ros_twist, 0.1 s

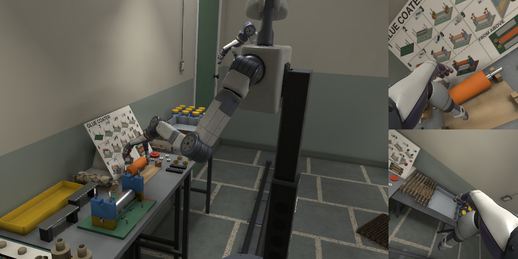R 340 -423 515, 0 0 -100, 100 0 0, 96, tips 15 -12 123, 21 106 124, 4 106 125, -13 107 122, -28 104 102. L 583 182 88, 10 1 -99, -99 -9 -10, 96, tips 15 10 124, 21 -104 125, 4 -105 126, -12 -104 122, -28 -103 103. Base. Camera -241 1412 701, 37 -88 -30, -91 -40 4

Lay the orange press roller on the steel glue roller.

right_twist: {linear: {x: 0.000, y: 0.000, z: 0.000}, angular: {x: 0.00, y: 0.00, z: 0.00}}
right_gripper: {position: 0.096}
right_thumb: {thumb_x: 0.000, thumb_y: 0.000, thumb_z: 0.000}
right_index: {index_x: 0.000, index_y: 0.000, index_z: 0.000}
right_middle: {middle_x: 0.000, middle_y: 0.000, middle_z: 0.000}
right_ring: {ring_x: 0.000, ring_y: 0.000, ring_z: 0.000}
right_little: {little_x: 0.000, little_y: 0.000, little_z: 0.000}
left_twist: {linear: {x: 0.010, y: -0.005, z: -0.105}, angular: {x: 0.00, y: 0.00, z: 0.00}}
left_gripper: {position: 0.096}
left_thumb: {thumb_x: 0.000, thumb_y: 0.000, thumb_z: 0.000}
left_index: {index_x: 0.000, index_y: 0.000, index_z: 0.000}
left_middle: {middle_x: 0.000, middle_y: 0.000, middle_z: 0.000}
left_ring: {ring_x: 0.000, ring_y: 0.000, ring_z: 0.000}
left_little: {little_x: 0.000, little_y: 0.000, little_z: 0.000}
cmd_vel: {linear: {x: 0.000, y: 0.000}, angular: {z: 0.00}}
